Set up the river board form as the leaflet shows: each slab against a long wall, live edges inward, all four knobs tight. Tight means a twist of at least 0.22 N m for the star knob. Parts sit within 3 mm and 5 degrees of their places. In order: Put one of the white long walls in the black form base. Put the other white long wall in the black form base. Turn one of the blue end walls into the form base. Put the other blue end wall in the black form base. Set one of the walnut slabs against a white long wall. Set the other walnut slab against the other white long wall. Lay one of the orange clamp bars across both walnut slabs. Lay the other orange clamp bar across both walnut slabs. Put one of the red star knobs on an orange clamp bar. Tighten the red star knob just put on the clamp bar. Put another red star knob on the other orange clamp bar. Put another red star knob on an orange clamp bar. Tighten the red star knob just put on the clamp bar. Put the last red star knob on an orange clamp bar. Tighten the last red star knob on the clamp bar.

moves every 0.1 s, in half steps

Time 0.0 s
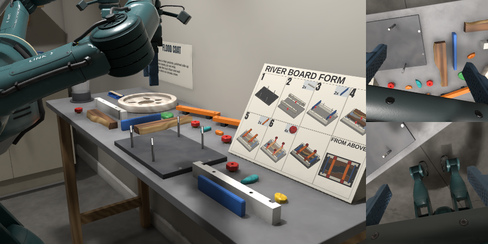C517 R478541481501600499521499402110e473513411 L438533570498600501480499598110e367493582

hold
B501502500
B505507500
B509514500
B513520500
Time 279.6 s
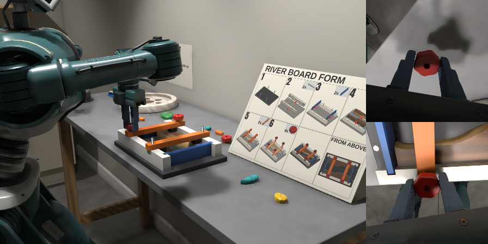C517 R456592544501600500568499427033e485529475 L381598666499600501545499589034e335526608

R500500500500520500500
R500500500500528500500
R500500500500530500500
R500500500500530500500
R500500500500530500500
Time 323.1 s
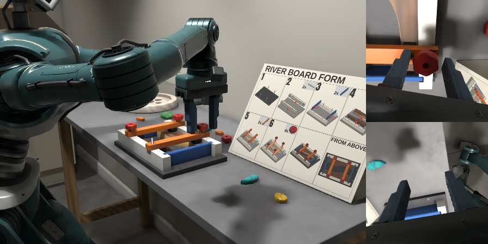C517 R507568464500600499416499446051e476525397 L511590539500600502590499544046e460546592

L500500500500400500500e498504501
L500500500500398500500
L500500500500398500500
L500502500500400500500
L500500500500400500500e500504500
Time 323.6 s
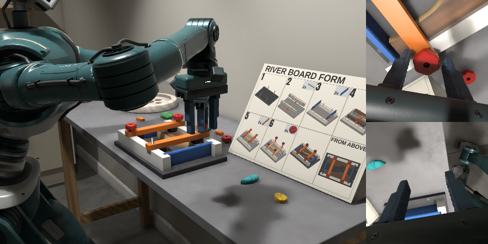C517 R507568464500600499416499446051e476524397 L510590538499600501515499599046e460548591

L500500500500400500500
L500498500500398500500
L498500501500398500500
L500500500500400500500
L500500500500400500500e499506498
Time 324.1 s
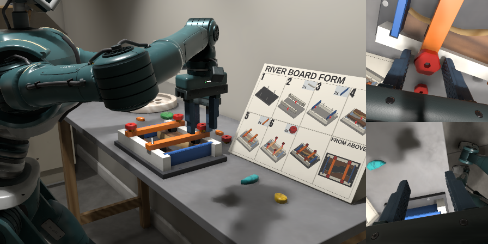C517 R507568464500600499416499446051e476525397 L509590537498600499428499569046e460550591

L500500500500398500500
L498502501500398500500
L498502501500400500500
L500500500500422500500
L500500500500462500500
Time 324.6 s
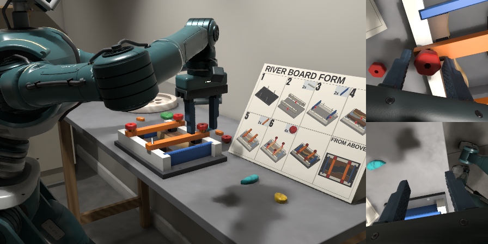C517 R507568464500600499416499445051e476525397 L510590536499600498401499486046e459553590

hold
hold
L500500500500502500496
hold
L500500500500500500496
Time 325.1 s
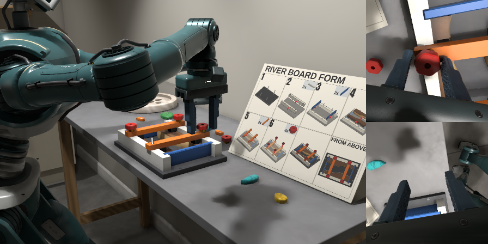C517 R507568464500600499416499446051e476525397 L510590536499600498402499483042e459553590

hold
L500500500500500500496
hold
L502500499500500500496
hold
L502500499500500500496
L502500499500500500505
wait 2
L502500499500544500500e501488504
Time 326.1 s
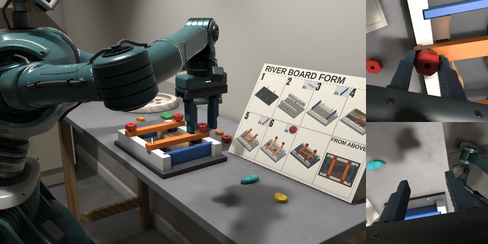C517 R507568464500600499416499446051e476525397 L510590536499600498402499482034e459553590

L502500499500586500500
L502500499500600500500
L502500499500602500500
L501500498500602500500
L501500498500602500500e501484504
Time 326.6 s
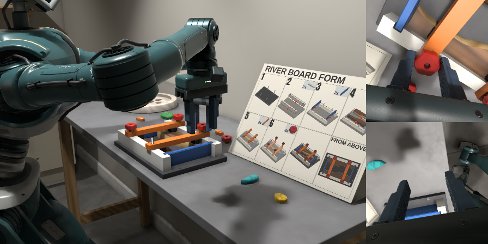C517 R507568464500600499416499446051e476525397 L509590537498600500425499566034e460551591

L501500498500602500500
L500500500500602500500
L500500500500602500500
L500498500500600500500
L500498500500600500500e501486502
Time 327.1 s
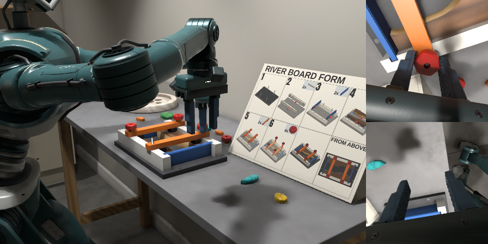C517 R507568464500600499416499446051e476525397 L509590538499600501511499599034e460548591

L500498500500602500500
L500498500500602500500
L500498500500602500500
L500498500500602500500
L502498499500600500500
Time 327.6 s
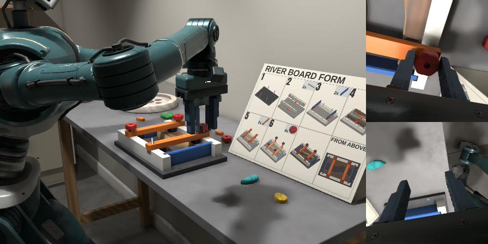C517 R507568464500600499416499446051e476524397 L511590539500600502588499547034e460546592

L502498501500600500500e501488502
L502498501500602500500
L502498501500602500500
L502498501500602500500
L502498501500600500500
